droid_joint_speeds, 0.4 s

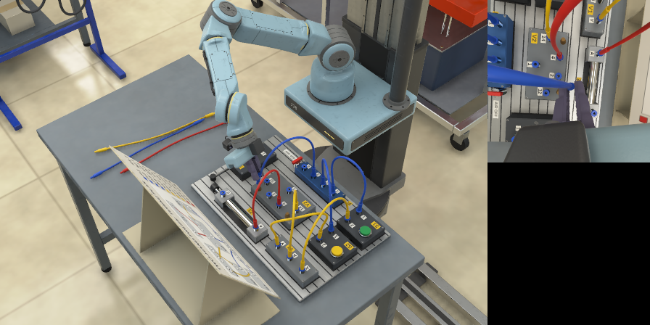R joints 26 61 81 96 -59 57 -68, 568 262 139, 2 57 -82, 94 27 20, 8. Torso joints 456. Base. Camera 1201 1160 1398, -37 -56 -74, -80 60 -5

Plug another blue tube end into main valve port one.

[-0.03, 0.11, 0.04, 0.33, 0.15, -0.24, 0.49, 1.00, 0.001, 0.000, 0.000, 0.000]
